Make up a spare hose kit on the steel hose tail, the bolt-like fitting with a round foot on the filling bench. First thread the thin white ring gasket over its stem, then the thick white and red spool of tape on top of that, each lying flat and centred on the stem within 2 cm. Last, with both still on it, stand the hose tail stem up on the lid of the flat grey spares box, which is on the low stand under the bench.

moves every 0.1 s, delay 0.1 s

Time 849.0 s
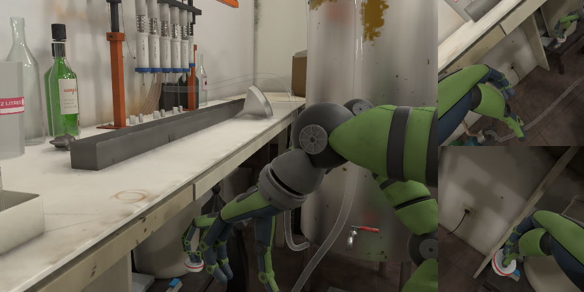C511 R483631515467594506407466517008t515531647i523550643m506558645e602530533 L513572380500600500583500444068t514500645i523417644m506418644e611525312

R444541538502511507500
R444539539502513507500t501522497m499481490
R444536541502514506500
R444533542502516504500
R443528543501517501500t501521498m501484492
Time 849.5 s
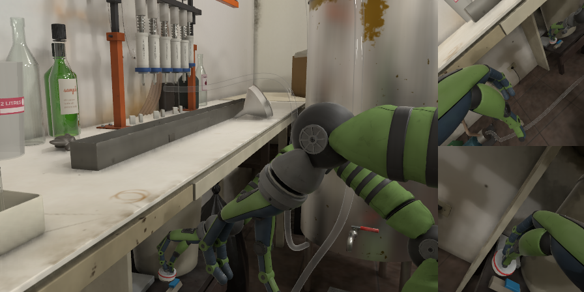C511 R461646530461591513414459530007t515531646i523549643m505557645e582550540 L513572380500600500583500444068t514500645i523417644m506418644e611526312

R441521544500518498500t501519498
R440514545498517495500t501518498i498496498m500485492
R442505544497516493500
R445499542495514491500t501516499e458545475
R452495536494511491500t501515499i499496498e463548478
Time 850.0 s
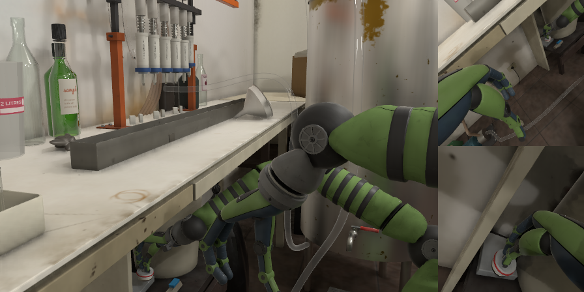C511 R440654547469593519421464549008t515531646i522550643m506558645e564566535 L513572380500600500583500444068t514500645i523417644m506418644e611526312

R461494529494508492500i499497499m500485493
R474495518t500514499
R486495509498502497500
R494497504499500499500m500486493
R498497501
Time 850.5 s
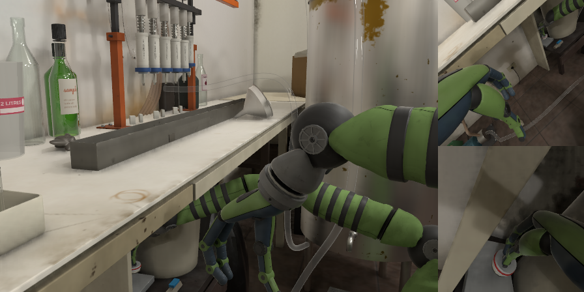C511 R428653556479597516423474558008t515531646i522550643m505557645e553581528 L513572380500600500583500444068t514500645i523417644m506418644e612526312

hold
hold
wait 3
R500508499
R499517498
R499523497
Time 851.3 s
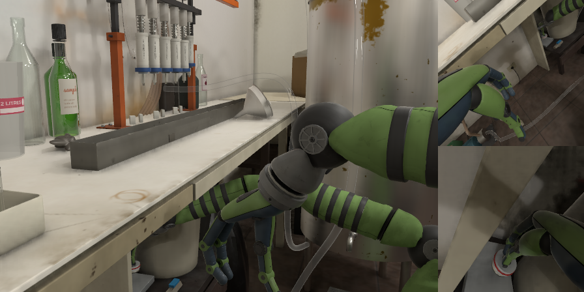C511 R427654556479597516422474558008t515531646i522550643m505557645e553582528 L513572380500600500583499444068t514500645i523417644m506418644e611526312

R499523497
R499518498
R500514499
R500509499
hold
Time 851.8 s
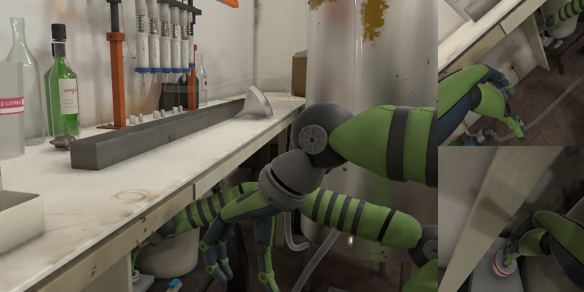C511 R427662555480597516422474558008t515531646i522550643m505557645e551586527 L513572380500600500583499444068t514500645i523417644m506418644e611526312

R500501500t500513499
hold
hold
hold
Rt500507500i500499499m500493497
Rt500501500i500500501m500499500
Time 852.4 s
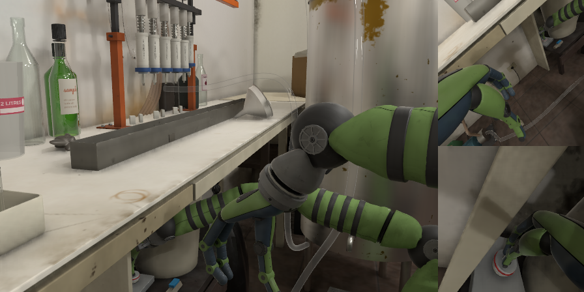C511 R427663555479597516423474558008t515531646i522550643m505557645e551587527 L513572380500600500583499444068t514500645i523417644m506418644e611526312

Rt500499500i500501500m500501500
Rt500499500i500502500m500501500
R501500500t500498500i500503499m500501499
Rt500497500i500503500m500502499
Rt500489500i500511500m500508499
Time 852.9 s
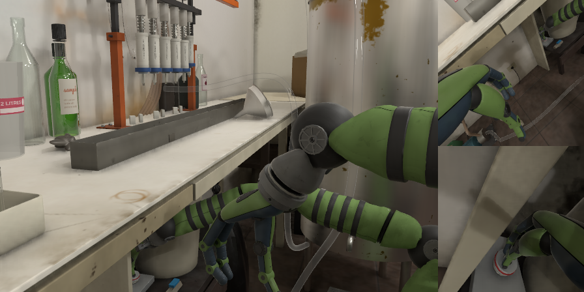C511 R427663555479597516422474558012t515529646i523552643m505560645e551587527 L513572380500600500583499444068t514500645i523417644m506418644e611526312

Rt500485500i500515500m501510499
Rt500484500i500510500m501505499
Rt500487500i500503501m501499500
Rt500491499m500496500
Ri500499500
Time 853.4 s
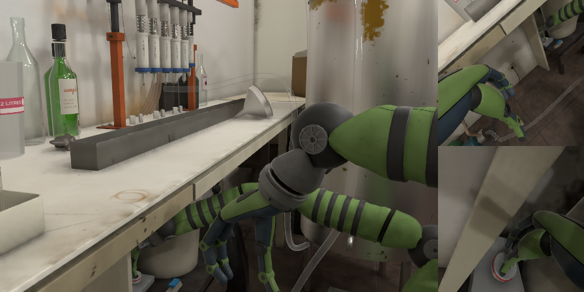C511 R427662555479597516423474558037t515515647i523566644m506568644e551587527 L513572380500600500583500444068t514500645i523417644m506418644e611525312

R501497499
R502486499t500497500
R506476497t500498500
R512468495501499501500t500501500
R523470489502498503500t500505500
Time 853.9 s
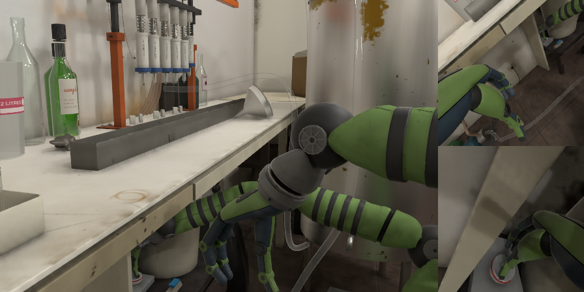C511 R427660555480597515422474558039t515511646i523565644m506565644e551585527 L513572380501600500583499444068t514500645i523417644m506418644e611526312

R537480482503497504500t500505500e529447514
R549490476503496505500t500504500e536444516
R558497472503495505500e540448518
R562499470503494506500
R564499469504494506500
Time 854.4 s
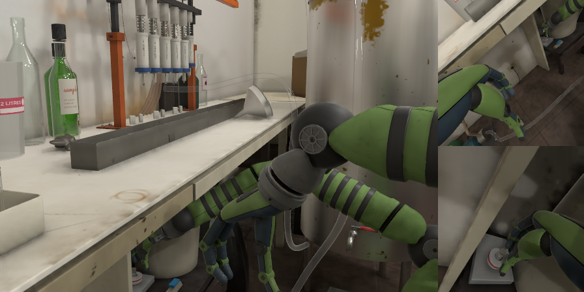C511 R440652549474595518422468554033t515517647i523565644m506565644e562566532 L513572380501600500583499444068t514500645i523417644m506418644e611525312

R560498470503494506500
R552499474503495505500
R539500481502496503500
R524500488
hold
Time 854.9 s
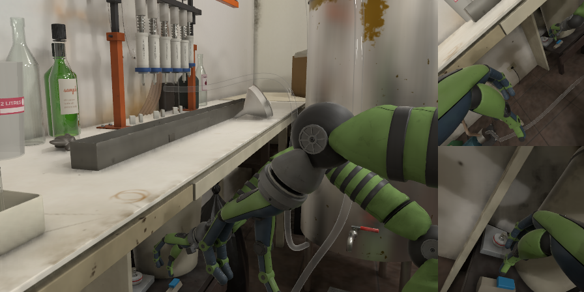C511 R460652539465592520421460546033t515517647i523565644m506565644e575554538 L513572380501600500583499444068t514500645i523417644m506418644e611525312

hold
hold
hold
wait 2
R501499500500500501500
hold
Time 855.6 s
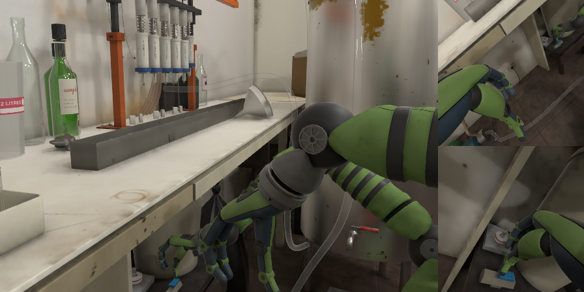C511 R463652537465592520421460546033t515517647i523565644m506565644e576553538 L513572380500600500583499444068t514500645i523417644m506418644e611525312

hold
hold
hold
hold
hold
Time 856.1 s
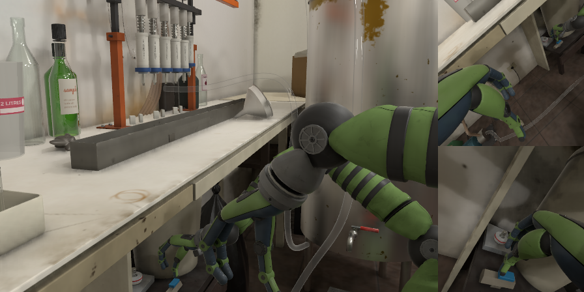C511 R463652537465591520421459546033t515517647i523565644m506565644e576553538 L513572380500600500583499444068t514500645i523417644m506418644e611525312

hold
R500499500
hold
hold
hold
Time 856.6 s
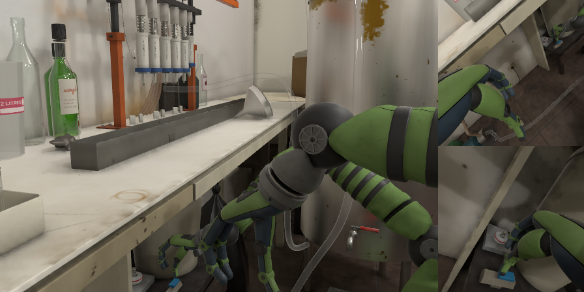C511 R463652537465591520421459546033t515517647i523565644m506565644e576553538 L513572380500600500583499444068t514500645i523417644m506418644e611525312

done
